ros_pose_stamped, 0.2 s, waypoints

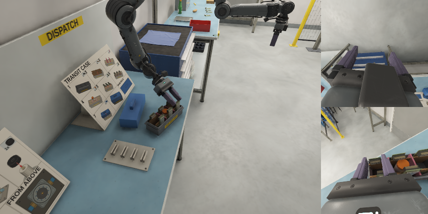R 124 -387 89, 83 -12 -54, -14 -99 1, 40. L 461 363 211, 0 0 -100, 0 -100 0, 94. Base. Camera 461 -1116 708, -39 66 -64, 86 50 -1
right_pose: {position: {x: 0.1238, y: -0.3872, z: 0.0889}, orientation: {x: 0.876, y: -0.059, z: 0.478, w: 0.036}}
right_gripper: {position: 0.0401}
left_pose: {position: {x: 0.4610, y: 0.3631, z: 0.2110}, orientation: {x: -1.000, y: 0.000, z: 0.000, w: 0.000}}
left_gripper: {position: 0.0940}
base: {forward: 0.0000, left: 0.0000, turn_left: 0.000}

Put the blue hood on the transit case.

right_pose: {position: {x: 0.1239, y: -0.3873, z: 0.0891}, orientation: {x: 0.876, y: -0.059, z: 0.477, w: 0.035}}
right_gripper: {position: 0.0400}
left_pose: {position: {x: 0.4610, y: 0.3630, z: 0.2111}, orientation: {x: -1.000, y: 0.000, z: 0.000, w: 0.000}}
base: {forward: 0.0002, left: 0.0000, turn_left: 0.000}
